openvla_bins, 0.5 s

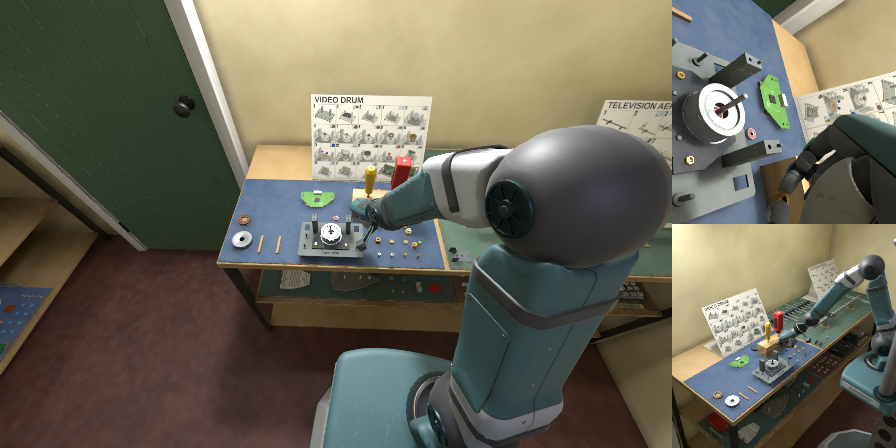R 86 0 779, 23 44 87, -55 -68 49, 2, tips 17 34 106, 18 58 108, 7 45 63. Base. Head 10 53. Camera 729, 0 -60 -80

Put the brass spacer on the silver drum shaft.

70 121 133 128 112 107 0 128 128 128 128 128 128 128 128 128 128 128 128 128 128
